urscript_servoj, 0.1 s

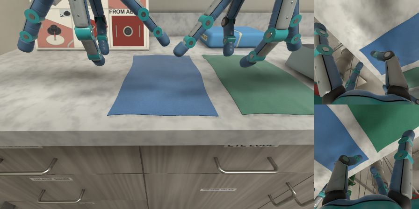R joints 76 43 -61 117 -91 98 80, 369 -121 95, 0 0 -100, -99 -14 0, 29, tips 0 -22 123, 91 0 113, 0 21 123, -91 0 113. L joints 93 42 -79 114 -83 83 98, 369 84 97, 0 0 -100, 99 14 0, 29, tips 0 21 123, 96 0 108, 0 -21 123, -96 0 108. Torso joints 479. Base. Head 0 39. Camera 162 0 163, 78 0 -63, 0 -100 0
servoj([1.3311, 0.7591, -1.0667, 2.0506, -1.5882, 1.7170, 1.3917]) # right
rq_move(196) # right
set_thumb([0.000, -0.022, 0.123]) # right
set_index([0.091, 0.000, 0.113]) # right
set_middle([0.000, 0.021, 0.123]) # right
set_ring([-0.091, 0.000, 0.113]) # right
servoj([1.6268, 0.7360, -1.3815, 1.9867, -1.4524, 1.4420, 1.7123]) # left
rq_move(196) # left
set_thumb([0.000, 0.021, 0.123]) # left
set_index([0.096, 0.000, 0.108]) # left
set_middle([0.000, -0.021, 0.123]) # left
set_ring([-0.096, 0.000, 0.108]) # left
set_torso([0.479])
set_base([0.000, 0.000, 0.0000])
set_head([0.0014, 0.6798])

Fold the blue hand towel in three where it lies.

servoj([1.3152, 0.7099, -1.1051, 2.0478, -1.6432, 1.6942, 1.3388]) # right
rq_move(195) # right
set_index([0.094, 0.000, 0.111]) # right
set_middle([0.000, 0.022, 0.124]) # right
set_ring([-0.094, 0.000, 0.111]) # right
servoj([1.5978, 0.7111, -1.4133, 1.9993, -1.5011, 1.4122, 1.8207]) # left
set_index([0.096, 0.000, 0.109]) # left
set_ring([-0.096, 0.000, 0.109]) # left
set_base([0.000, 0.000, 0.0001])
